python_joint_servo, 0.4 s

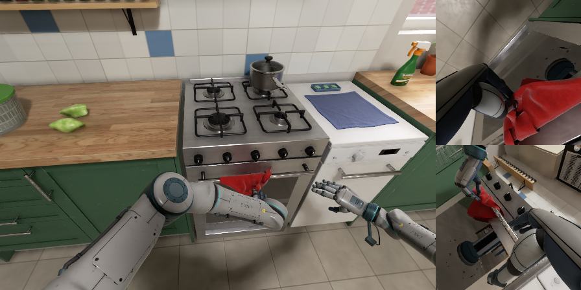R joints 70 49 57 42 59 -78 -122, 629 -335 729, 53 45 -72, 28 71 64, 93, tips 15 -10 122, 21 103 119, 4 105 123, -12 105 119, -28 102 98. L joints 84 -7 53 67 -113 -68 -50, 626 -70 717, 97 13 -18, 18 5 98, 0, tips 17 -39 123, 21 -53 121, 4 -49 124, -12 -48 120, -28 -50 106. Torso joints 742. Camera 133 12 1406, 74 10 -66, 14 -99 0
right.servo_j([1.224, 0.860, 1.003, 0.730, 1.028, -1.370, -2.130])
right.gripper.move(0.093)
right.move_thumb(0.015, -0.010, 0.122)
right.move_index(0.021, 0.103, 0.119)
right.move_middle(0.004, 0.105, 0.123)
right.move_ring(-0.012, 0.105, 0.119)
right.move_little(-0.028, 0.102, 0.098)
left.servo_j([1.466, -0.120, 0.923, 1.168, -1.980, -1.183, -0.875])
left.gripper.move(0.000)
left.move_thumb(0.017, -0.039, 0.123)
left.move_index(0.021, -0.053, 0.121)
left.move_middle(0.004, -0.049, 0.124)
left.move_ring(-0.012, -0.048, 0.120)
left.move_little(-0.028, -0.050, 0.106)
torso.move(0.742)

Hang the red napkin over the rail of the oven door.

right.move_ring(-0.013, 0.105, 0.119)
right.move_little(-0.028, 0.101, 0.098)
left.servo_j([1.436, -0.148, 0.885, 1.128, -2.040, -1.175, -0.835])
left.move_thumb(0.022, -0.080, 0.097)
left.move_index(0.019, -0.031, 0.110)
left.move_middle(0.005, -0.036, 0.116)
left.move_ring(-0.012, -0.049, 0.119)
